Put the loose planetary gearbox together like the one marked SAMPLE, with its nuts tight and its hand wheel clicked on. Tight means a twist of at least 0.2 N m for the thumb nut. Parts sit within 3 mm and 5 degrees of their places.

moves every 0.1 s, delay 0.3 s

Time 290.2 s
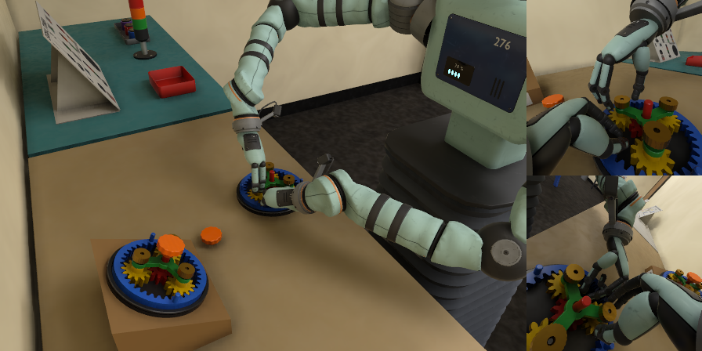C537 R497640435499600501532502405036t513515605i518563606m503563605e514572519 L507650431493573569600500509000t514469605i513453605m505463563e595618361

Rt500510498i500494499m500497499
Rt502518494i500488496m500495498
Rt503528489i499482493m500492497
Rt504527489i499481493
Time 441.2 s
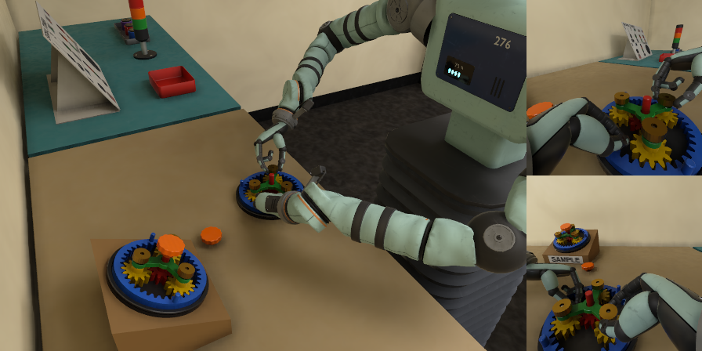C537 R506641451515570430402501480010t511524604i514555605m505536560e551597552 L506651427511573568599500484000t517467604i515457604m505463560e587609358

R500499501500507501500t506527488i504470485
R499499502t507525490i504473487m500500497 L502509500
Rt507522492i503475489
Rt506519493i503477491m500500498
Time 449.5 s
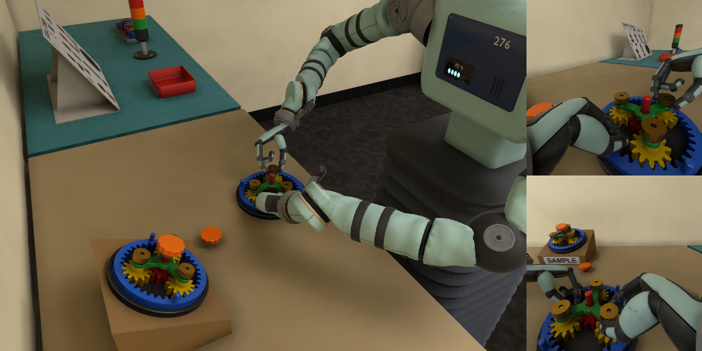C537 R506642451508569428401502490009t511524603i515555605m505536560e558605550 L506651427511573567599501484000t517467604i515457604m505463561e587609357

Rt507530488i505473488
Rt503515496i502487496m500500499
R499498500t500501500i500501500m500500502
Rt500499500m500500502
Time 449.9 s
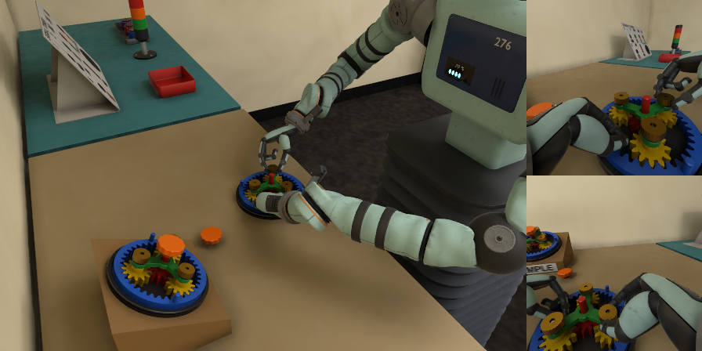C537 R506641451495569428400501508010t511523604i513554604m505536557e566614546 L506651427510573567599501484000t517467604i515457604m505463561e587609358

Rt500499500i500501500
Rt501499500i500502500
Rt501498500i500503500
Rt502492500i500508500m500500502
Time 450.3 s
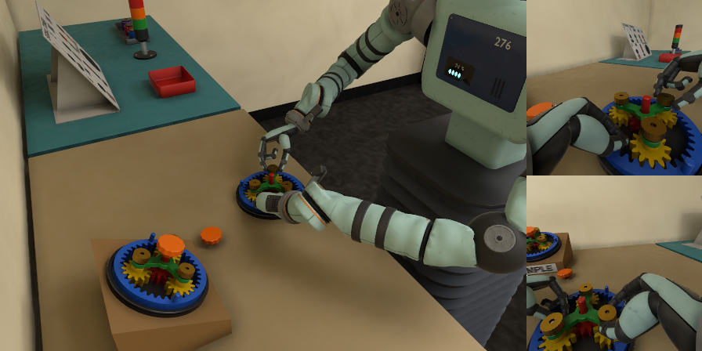C537 R506641451494569428400501508014t510520604i513556605m505536558e566614546 L506651427510573567599501484000t517467604i515457604m505463561e587609358

Rt502492500m500500503
Rt502495500m500500503
Rm500500502
R499498499m500500502
R500495499
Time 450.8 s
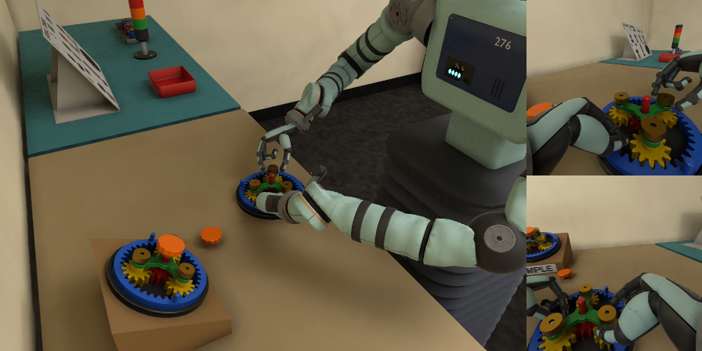C537 R506641451494569428400501508023t512514604i513563605m505536560e566614546 L506651427510573567599501484000t517467604i515457604m505463561e587609358

R500489498502498500500i499501500
R499482498506491500500
R498479497512482500500
R497479495519470502500
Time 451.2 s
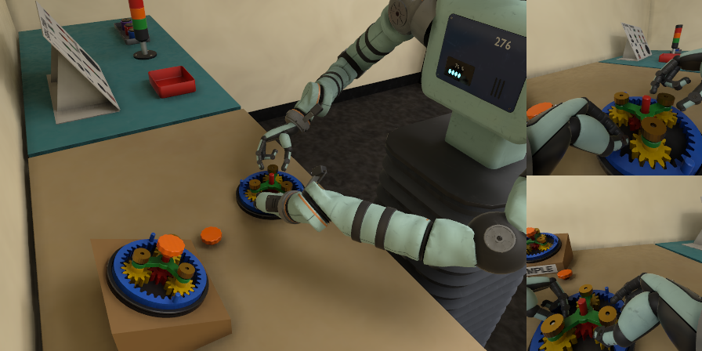C537 R506640451495570428400501508025t513513604i513565605m505536562e565613546 L506651427510573567599501484000t517467604i515457604m505463561e587609358

R497480495525461506500
R497485496527456511500
R498489497526454515500 L502509499
R499493497523456518500
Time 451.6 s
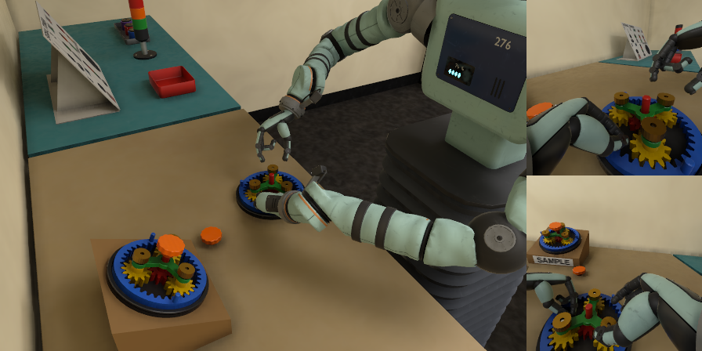C537 R506632450511581443402500481026t513513604i512565605m505536562e548598550 L506651427510573567599501484000t517467604i515457604m505463561e587609358

R500497497517462517500
R501499497511473513500
R501499499506483509500
R500499499502492504500
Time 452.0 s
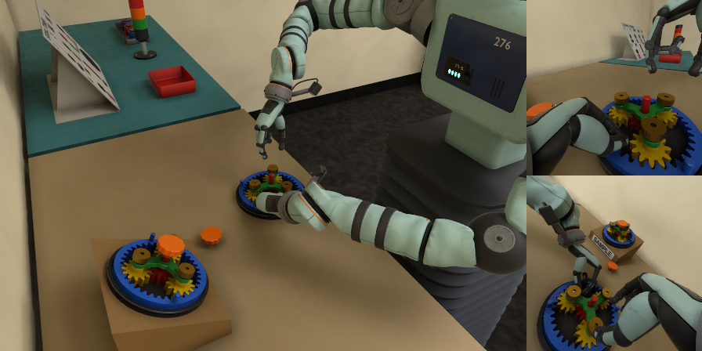C537 R505628450513598488435499424026t513513604i512566605m505536562e531577545 L506651427510573567599501484000t517467604i515457604m505463561e587609357

R500499499
hold
hold
hold
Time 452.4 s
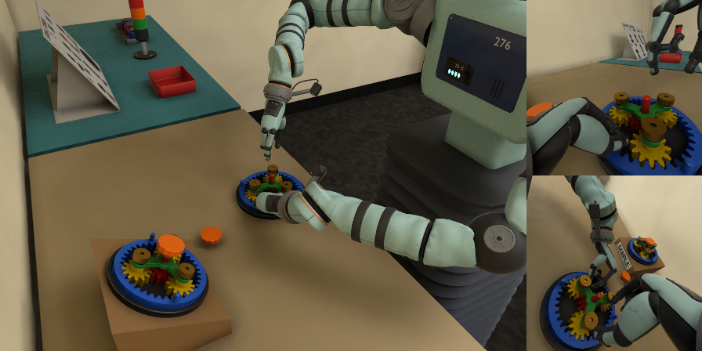C537 R506628450500600501459501409026t513513604i512566605m505536562e528576542 L506651427510573567599501484000t517467604i515457604m505463561e587609357

Rt500496501i501505501m500501507
Rt500488501i503512501m499508524
Rt500481500i504520500m498530539
Rt500481498i504518498m499550533
Ri503511498m499539518
Rm500524503
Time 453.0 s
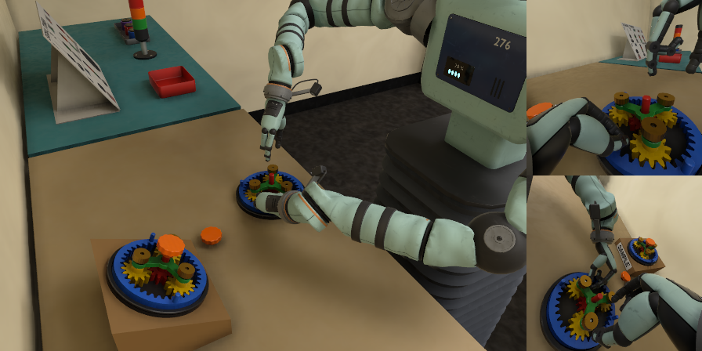C537 R506628450500600501459501409039t513505605i514574606m504539579e528576542 L506651427510573567599501484000t517467604i515457604m505463561e587609357

Rm500511499
hold
Rm500504500
hold
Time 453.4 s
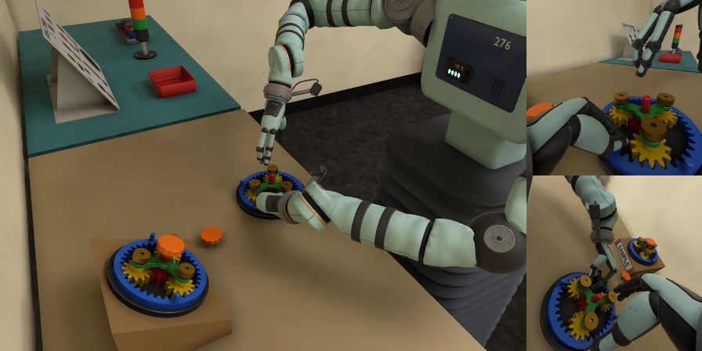C537 R506628449500600501459501409081t512490603i518588604m503584606e528576542 L506651427510573567599501484000t517467604i515457604m505463561e587609357

R499499499500499500500t500507501i500497501m500496500
R499499499500496500500t500513501i500492501m500490500
R500499499500490500500t500515501i500489501m500488500
R500500499501475500500t500513500i500488500m500487500
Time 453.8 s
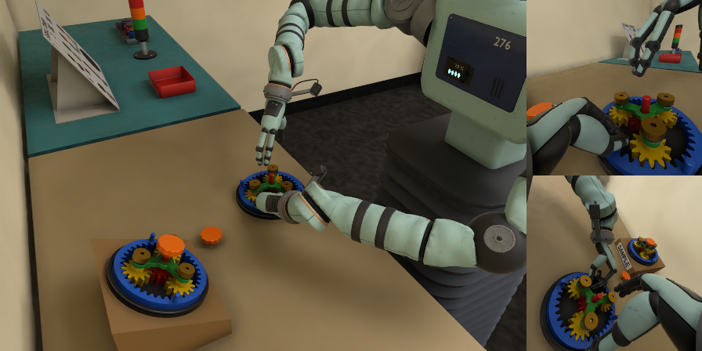C537 R506628449500600501460501409081t513491604i518588604m503589605e528576542 L506651427510573567599501484000t517467604i515457604m505463561e587609357

R499500499501461500500t500512500i500489500m500488500
R498499499500452499500t500507500i500489500m500488500e490506485
R499498499500447499500t500507500i500490500m500493500
R500498498500445499500t501510499i500497500m500499500
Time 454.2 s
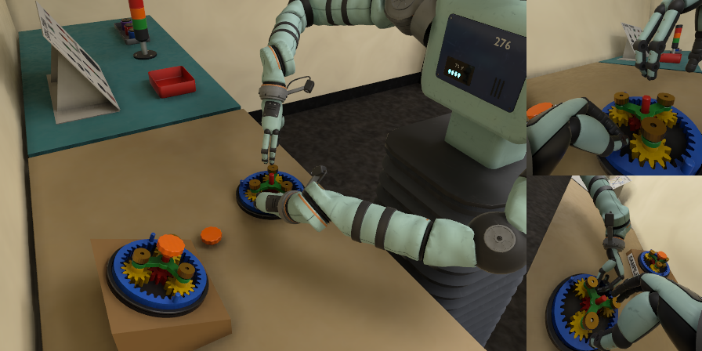C537 R506629449499600502495502400053t513508604i518574606m503573605e527574541 L506651427510573567599501484000t517467604i515457604m505463561e587609357

R501500498500445499500t500501500i500499500m500498500
R501505498500445499500t500503500i500495500
R500511498500448500500t501514497i500486498m500492499
R500520498501456500500t499500500i500499500m500499500
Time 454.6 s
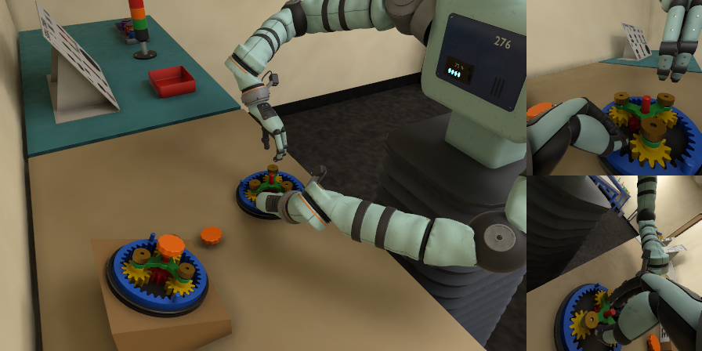C537 R506629449499600500569501428037t513517604i518566606m503567605e520579528 L506651427510573567599501484000t517467604i515457604m505463561e587609358

R500526499501466500500t500496500i500503500m500499500
R500521500501478501500t499492501
R500512501501489501500
hold
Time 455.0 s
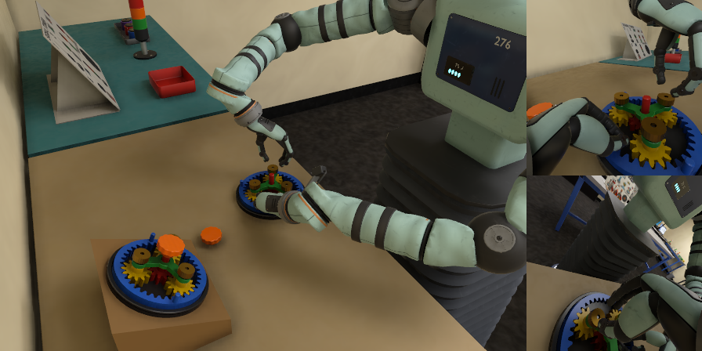C537 R506637449500600499599500486030t513519604i518561605m503563605e515583512 L506651427510573567599501484000t517467604i515457604m505463561e587609358

L502508500
hold
hold
R500500500t500503500i500497500m500498500
R500501501500499500500t500508500i500492500m500492500
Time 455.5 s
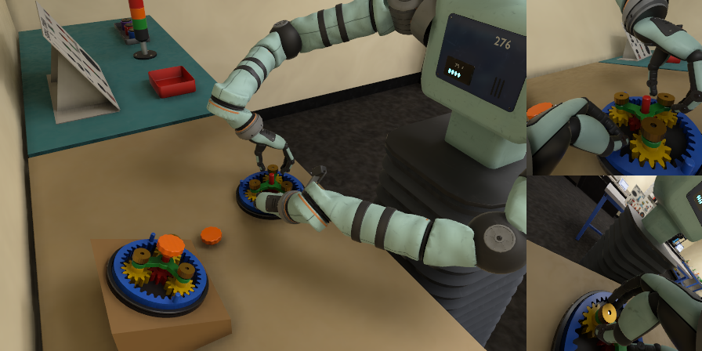C537 R506640449499600500600501496035t512516604i518563605m503563605e515585510 L506651427510573567599501484000t517467604i515457604m505463561e587609358

Rt500503500i500498500m500499500
R500499500500503500500t501514497i500492498m500496499
R500499500500522500500t500502500i500496500m500496500
R500500500500541500500t500497500
R500499500500549500500t501497501i500502501m500496501
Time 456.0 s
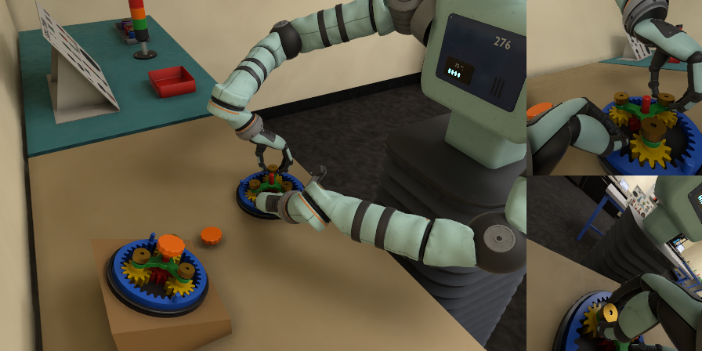C537 R506641449499600500600501496026t513521604i518558605m503559605e515585510 L506651427510573567599501484000t517467604i515457604m505463561e587609358

R499499501500548500500t501504500i500499500m500501500
R499498500499530500500t500503500
R499498500499511500500t499500499i500501499m500502499
Rt499498500i500502500m500502500
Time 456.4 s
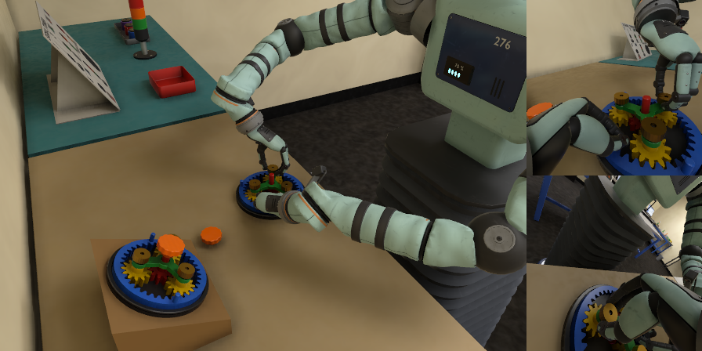C537 R506641449499600501585501448023t512520604i518556606m503555605e519586521 L506651427510573567599501484000t517467604i515457604m505463561e587609358

Rt499497500i500503500m500503500 L502509499
Rt500496500i500503500m500503500
Rt500496500i500504500m500504500
hold
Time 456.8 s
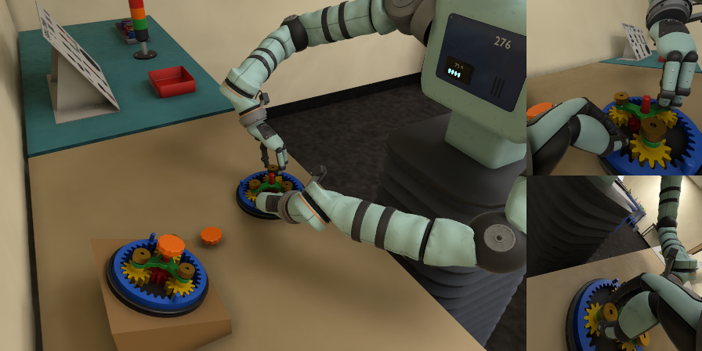C537 R506640449499600501568501427025t512521604i518559606m503558605e522586527 L506651427510573567599501484000t517467604i515457604m505463561e587609358

Rt501498500m500503500
R500499499500496500500
R501499499500478500500m500501500
R501500499500459500500
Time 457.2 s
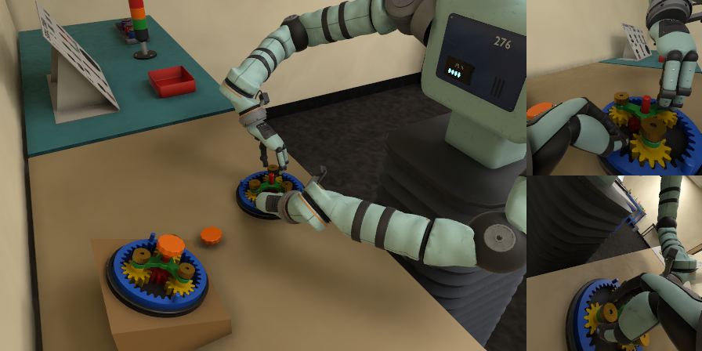C537 R506640450499600500568501427033t512517604i518563606m503562605e522586527 L506651427510573567599501484000t517467604i515457604m505463561e587609358

R500499498501451500500
R500498498501453500500t500502500i500496500m500497500
R500499499501470500500t500508500i500494500m500492500
R500500500t500504500i500494500m500495500
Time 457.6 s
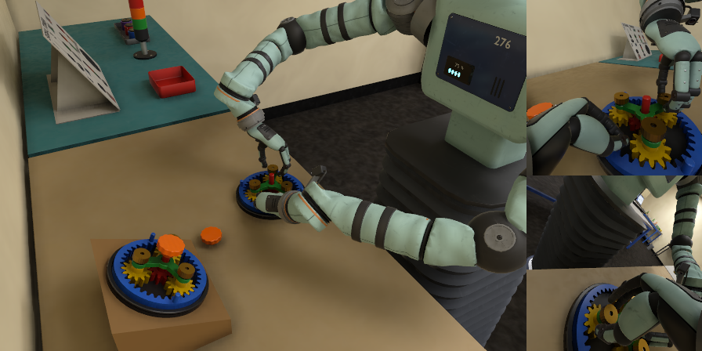C537 R506641450499600499588501453035t513516604i518563606m503563605e518586520 L506651427510573567599501484000t517467604i515457604m505463561e587609358

Rt500504500i500494500m500495500
R500499500500503500500t500499500i500498500m500499500
R500499500500521500500t501508498i499494498m500498499
R500499500500540500500t502518495i499488496m500495498
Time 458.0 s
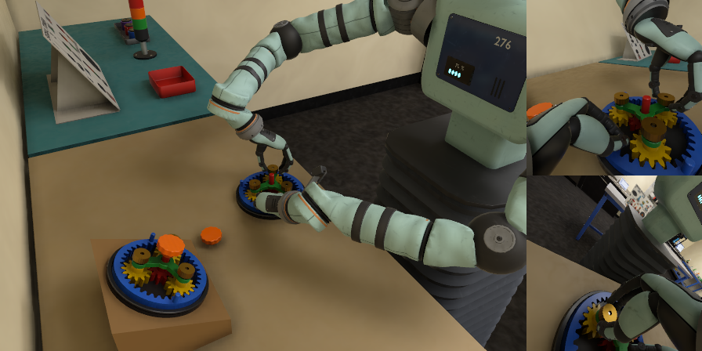C537 R507640449499600500600501496025t513521604i518558606m503558605e515585510 L506651427510573567599501484000t517467604i515457604m505463561e587609358

R500500500500549500500t502520494i499487496m500494498
R500499499499549500500t503515496i500490497m500496499
R500498499499531500500t502504499i500498499m500499500
Rt503498500i499502500m500501500
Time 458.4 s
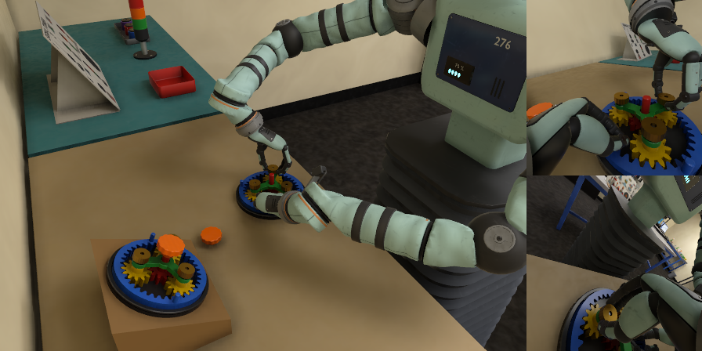C537 R507640449499600501594501466020t511522604i518555605m503555604e517586517 L506651427510573567599501484000t517467604i515457604m505463561e587609358

Rt503497500i499503500m500502499
Rt503497500i499503500
Rt501497500i500503500m500503500
Rt501496500i500504500m500504500
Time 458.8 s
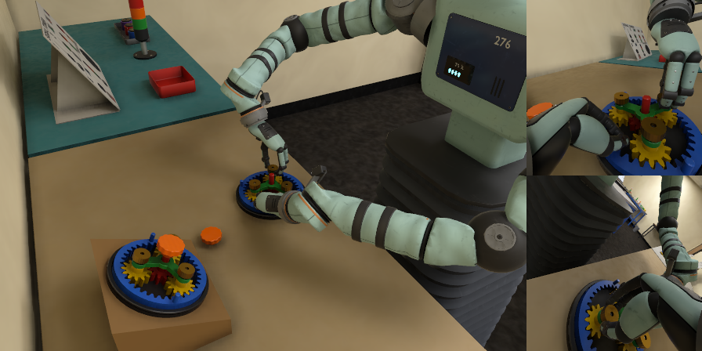C537 R507640450499600501568501427021t509522604i519554605m503556605e522586527 L506651427510573567599501484000t517467604i515457604m505463561e587609358

Ri500505501m500505501
Rt501498501i500504500
R500498499t501499501
R500493499
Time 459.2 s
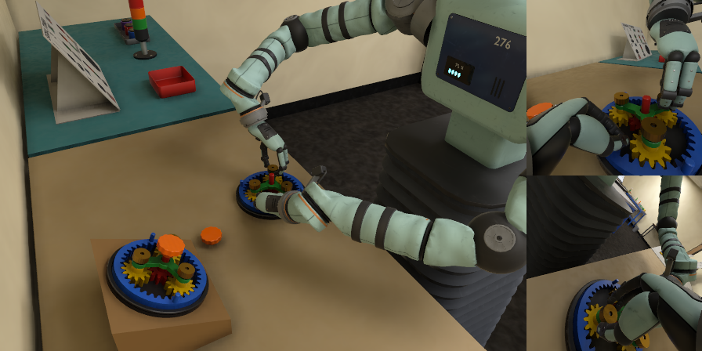C537 R506640449499600500568501427030t512518604i518560605m503560604e522586527 L506651427510573567599501484000t517467604i515457604m505463561e587609358

R500488499t500499500i500501500
R499484498
R497482496500501500500
R491488487500505500500
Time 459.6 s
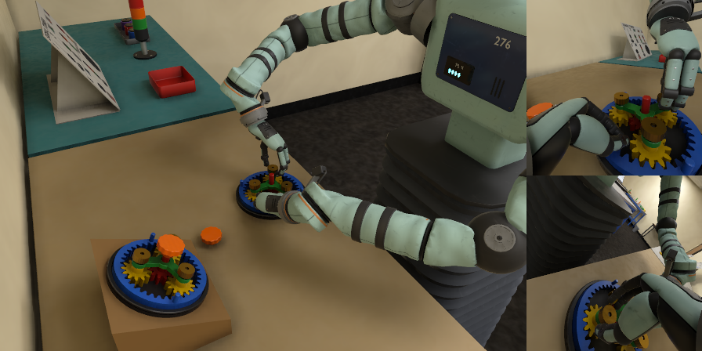C537 R507639449499600500569501427034t513516605i518563605m503562605e521585528 L506651427510573567599501484000t517467604i515457604m505463561e587609358

R485495477500508500500
R481500471500509500500
R480503471500510500500
R486510480500508501500
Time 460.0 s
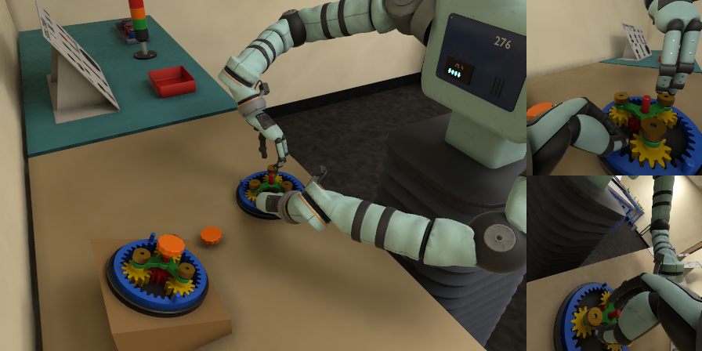C537 R504633445499600500565501424035t512515604i518563605m503563605e519583524 L506651427510573567599501484000t517467604i515457604m505463561e587609358

R492517489500505501500
R496515495
R499509498
R500504499
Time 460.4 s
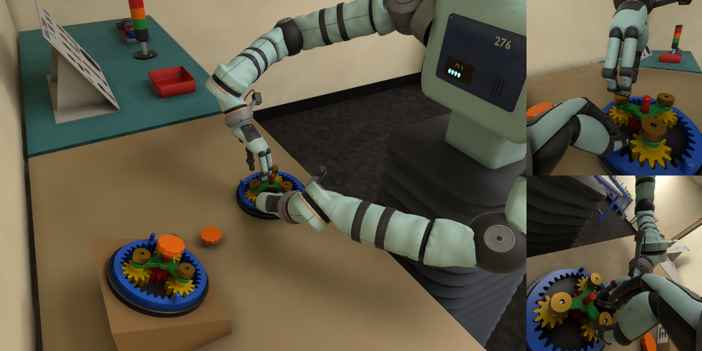C537 R497635436499600501556501417035t512515604i518563605m503563605e517586516 L506651427510573568599501484000t517467604i515457604m505463561e587609358

hold
hold
hold
R500500499t500506500i500495500m500495500
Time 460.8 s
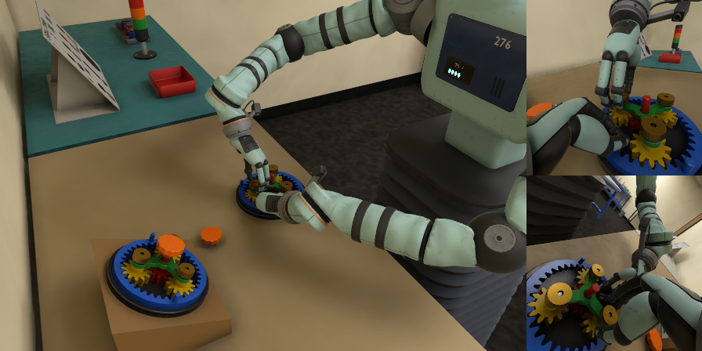C537 R496640434499600501554501416035t512515604i518563605m503563605e517588514 L506651427510573567599501484000t517467604i515457604m505463561e587609358

R499501498499500500500t500510500i500490500
Rt500505500i500495500m500495500
R500500500500503500500t500501500i500495500m500495500
R500500500500521500500i500499500m500498500
R499500499500541500500t501513497i499492498m501497499
R499499500500549500500t503526491i499484494m501494497
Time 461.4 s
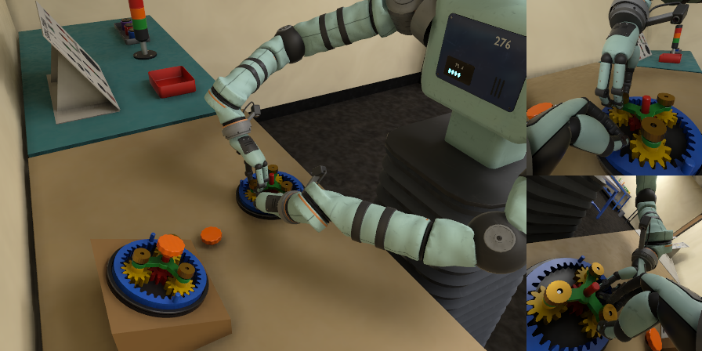C537 R496641434499600500554500416024t513520605i518556605m503557605e518589515 L506651427510573567599501484000t517467604i515457604m505463561e587609358

R500498500499548500500t503523492i499485495
R500497499498530500500t502506499i500496499m500499500
R499496498499511500500t503496501i500502501m499501501
Rt504495501i499503501m499501501
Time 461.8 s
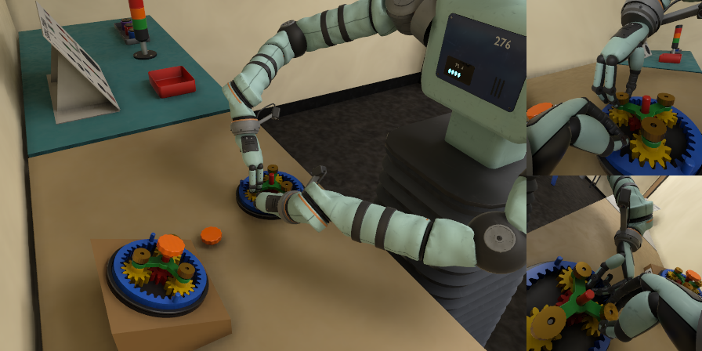C537 R495641434499600501506501400019t511523604i518555605m504555604e520588523 L506651427510573567599501484000t517467604i515457604m505463561e587609358

Rt504496500i499503500m499502500
Rt502497500i500503500m500503500
Rt501495500i500507500m500506500
Rt501497500i500506500
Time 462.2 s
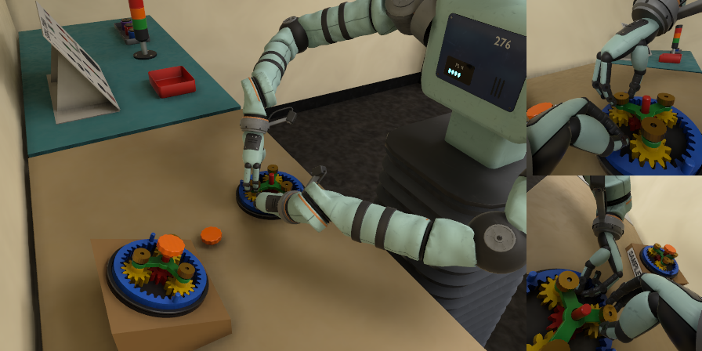C537 R495640434499600500479500402024t511520605i518556606m503556605e521587526 L506651427510573567599501484000t517467604i515457604m505463561e587609358

Rm500504500
R500500500500499500500
R500500500500484500500
R499499500501464500500e494500487
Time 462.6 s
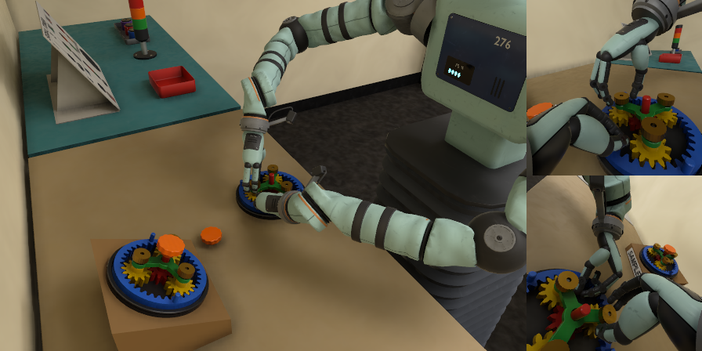C537 R495640434499600500479500402034t513516604i518563606m503562605e521587526 L506651427510573567599501484000t517467604i515457604m505463561e587609358

R499499499501452500500
R499499498500449500500t500502500i500498500m501499500
R500499498499464499500t500506500i500494500m501495500
R500499498500485499500i500494500
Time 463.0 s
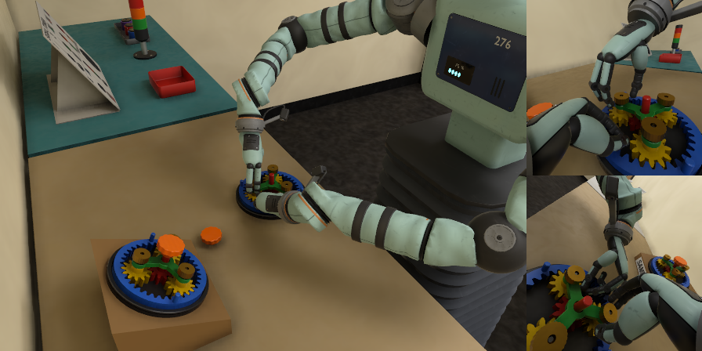C537 R495640435499600501515501401035t513516604i518564606m503563605e519587521 L506651427510573567599501484000t517467604i515457604m505463561e587609358

Ri500493500m500495500
Rt500504500i500494500m500495500 L502508500
R500500500500515500500t500501500i500497500m500499500
R500500500500536500500t501514496i499490496m500496498
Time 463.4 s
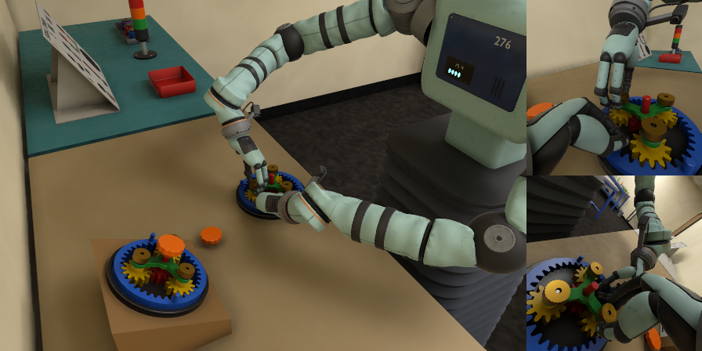C537 R495641434499600500554500416026t513520604i518558606m504559605e517588514 L506651427510573567599501484000t517467604i515457604m505463561e587609358

R500500501500548500500t503526490i499483493m500493497
R500499501500551500500t504530488i499481492m500491497
R500498499499536500500t504512497i499491498m500498500
R499497498498515500500t506496502i499501501m500502501
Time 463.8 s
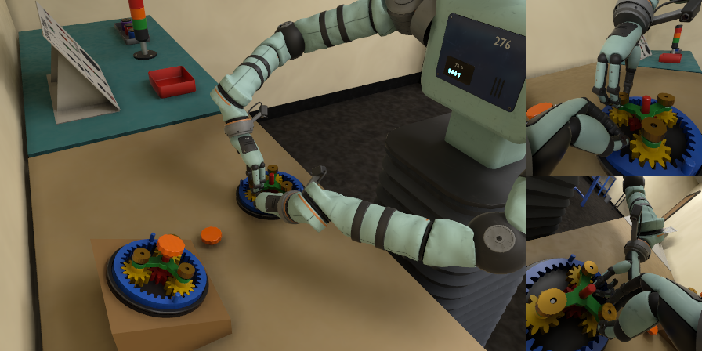C537 R495641434499600501521501402020t511523604i518555605m504555604e519586522 L506651427510573567599501484000t517467604i515457604m505463561e587609358

Rt507495502i499502501m500504501
Rt506496501i500503500m500505500 L502509500
Rt503497500i500503500m500504500
Rt501496500i500504500m500504500
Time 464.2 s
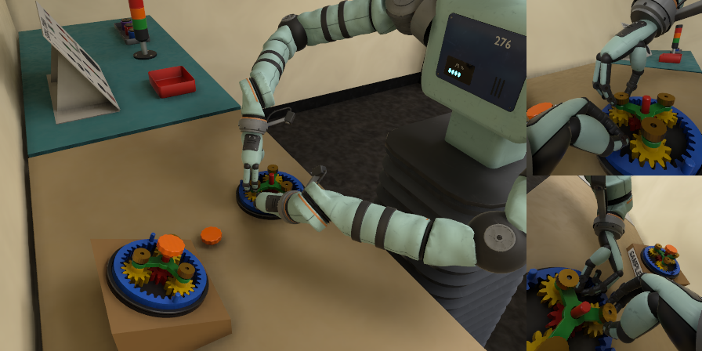C537 R495641434500600500479500402020t507522604i518555606m504554605e521585526 L506651427510573567599501484000t517467604i515457604m505463561e587609358

Rt501495500i500507500m500505501
Rt501497499i500505499m500504500
Rt501499500
hold
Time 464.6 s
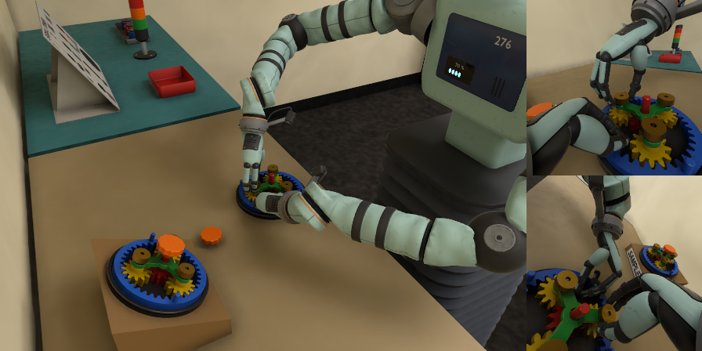C537 R495640434500600500479500402028t512518605i518559606m504559605e521585526 L506651427510573567599501484000t517467604i515457604m505463561e587609358

L502506500
L502501499t496503500i499494502m500500501
R500496500 L502497499t496504500i499493502
R501489500 L501495499
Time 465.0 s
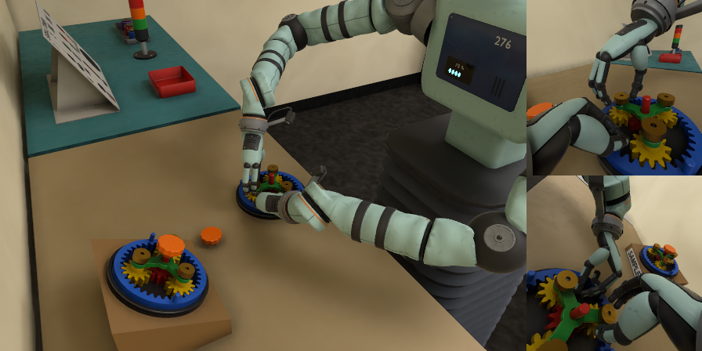C537 R495640434500600500479500402035t512515605i518563605m504563605e521585526 L506651427510573567599501484000t517467604i515457604m505463561e587609358

R501484499501501501500t500495500i500505500m500505500 L501488496t497504500i499495500
R501482497501503501500t500489500i500510500m500511500 L500476490t497503500i499498500
R496485489500510500500t500488500i500511500m500511500 L500467481t499501500
R488493478500522500500m500508500 L503462470
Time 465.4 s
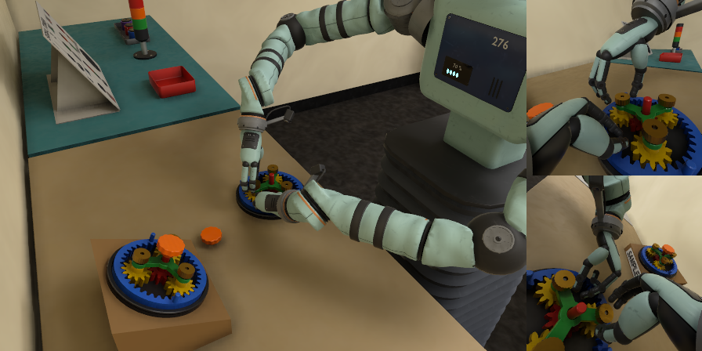C537 R494638434500600500479500402036t513515605i518564605m504563605e520583526 L505649427511573567599499484001t514470604i514451606m505463562e587608356

R481499467500533500500 L507462461
R475500458500541500500 L513466455
R473499455501545501500 L519470452
R475499455501545502500 L526473453
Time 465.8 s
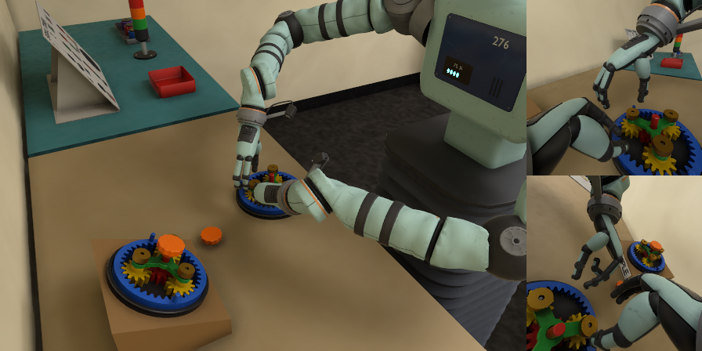C537 R490634428500600501456501410059t512504605i518575605m504575605e517585517 L506635417511573567599500484003t512472604i513449605m505463562e589601344

R479504460500540502500 L532476457
R484515469500531502500 L536479463
R489520480500520502500 L536482470
R495516491500510502500 L532486477
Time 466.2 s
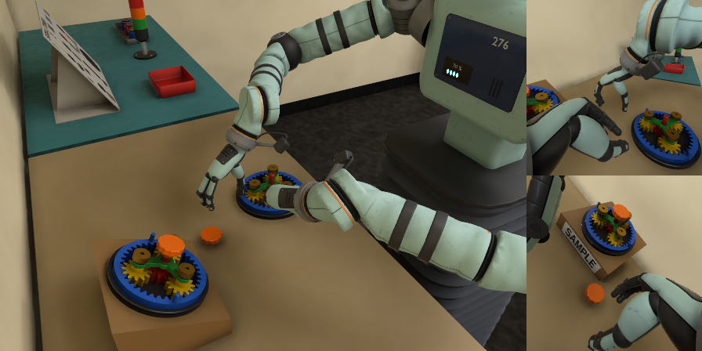C537 R479634411502600502414502449060t513503605i518575605m504576605e514589496 L513624399511573567599500484003t512472604i513449606m505463562e598596333

R499509498500504501500 L526490484
R501504501 L519493491
L513495496
L507497498
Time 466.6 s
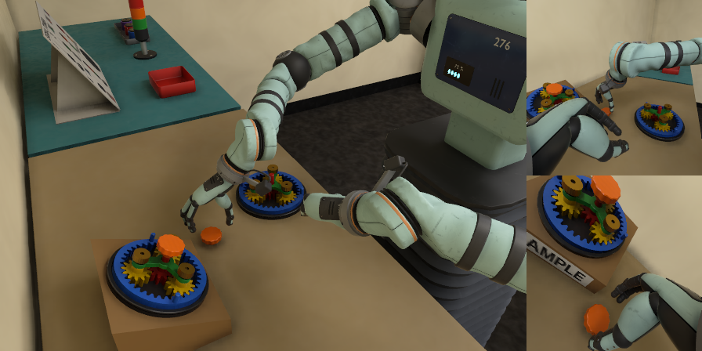C537 R474641401501600502402501480060t513503605i518575605m504576605e518592478 L527616384510573567599500484003t512472604i513449606m505463562e613590321

L503498499
hold
hold
hold
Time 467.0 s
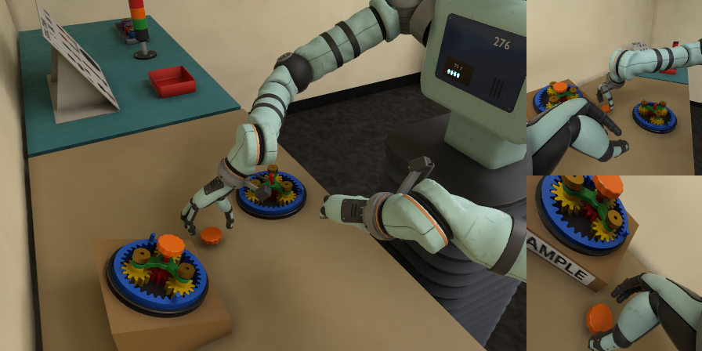C537 R474642401501600501402501481060t513503605i518575605m504576605e518593477 L533614381511573567599500484003t512472604i513449606m505463562e620588319

hold
L501499502
R501498503 L500499503
hold
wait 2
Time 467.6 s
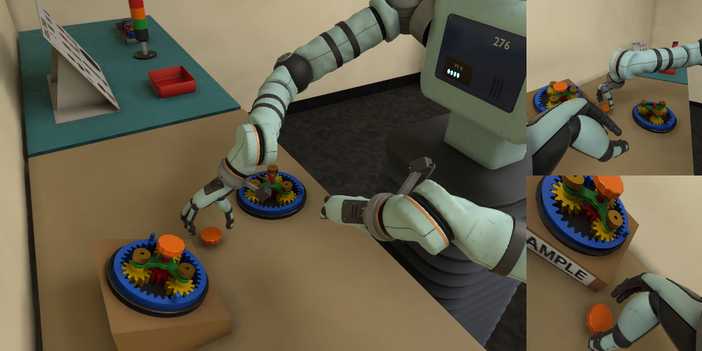C537 R474642401501600501402501481060t513503605i518575605m504576605e518593478 L534614381511573567599500484003t512472604i513449606m505463562e620588319

R500503502 L501499501
R500508503499501500500
R500510503
R500509502t500502500i500496500m500497500
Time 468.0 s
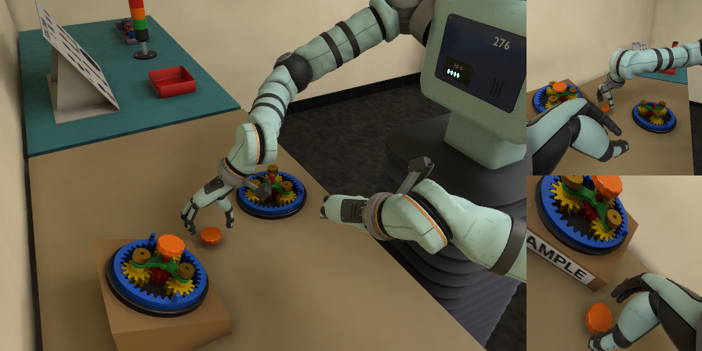C537 R474642402501600501402501481060t513503605i518575605m504576605e518593478 L533614381511573567599500484003t512472604i513449606m505463562e619588319

R500506501t500507500i500490500m500492500
R500504501t500511500i500487500m500488500
R501502501t500511500i500488500m500488500
R501500501t500510500i500495500m500493500
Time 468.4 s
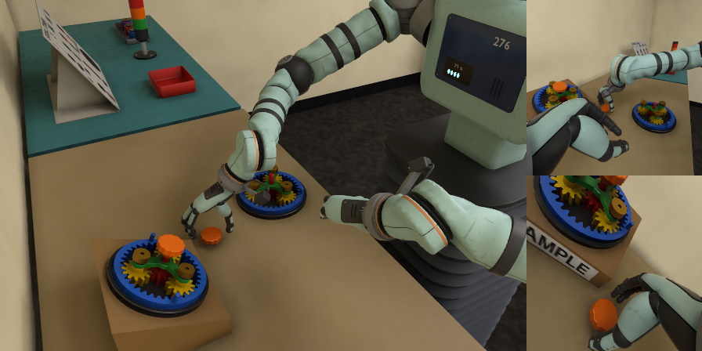C537 R473647402501600501402501482058t513504605i518573605m504574605e519595478 L533615381511573567599500484003t512472604i513449606m505463562e619588319

Rt500498500i500501500m500495500
R501499501t501501500i500498500m500500499
Rt501507499i499494499m500499499
Rt501510498i499493499
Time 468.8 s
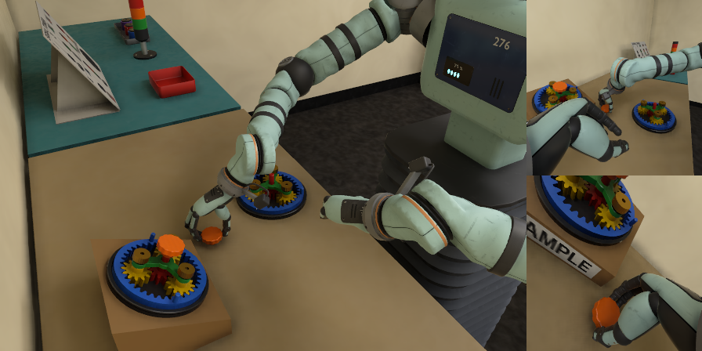C537 R473648402501600501402501482039t512512605i518563605m504562605e519595478 L533615381511573567599500484003t512472604i513449606m505463562e619588319

R501498501
R501493501t500510499i500492499m500496500
R502484503
R506470508t500510499i500491499
